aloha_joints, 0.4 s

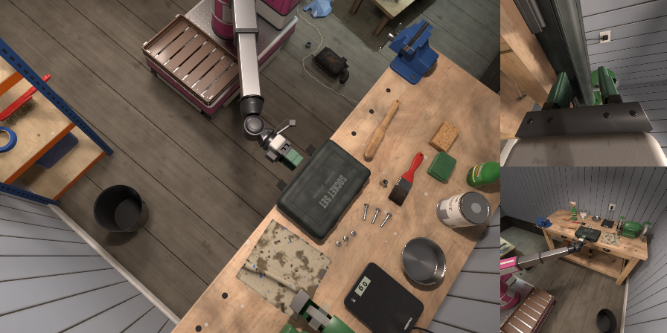R joints -44 91 164 235 89 -46 1, 614 837 53, 0 100 0, 0 0 100, 46. Camera 1004 840 1081, -26 -10 -96, -64 76 9
[-0.770, 1.587, 0.164, 0.235, 1.554, -0.797, 0.023, 0.49]

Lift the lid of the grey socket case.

[-0.775, 1.586, 0.165, 0.236, 1.555, -0.792, 0.021, 0.49]
